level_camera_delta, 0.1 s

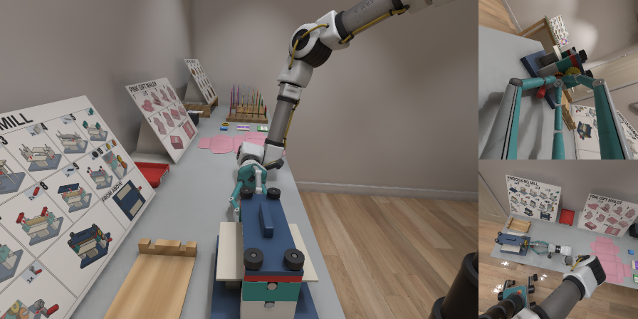R 52 304 442, 2 6 -100, -82 -58 -5, 15, tips 0 -12 199, 12 8 199, -13 8 199. Base. Camera 364, 2 38 92, 100 -5 0

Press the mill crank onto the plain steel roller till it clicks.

R500500501500500500485t499515495i479492492m527486487
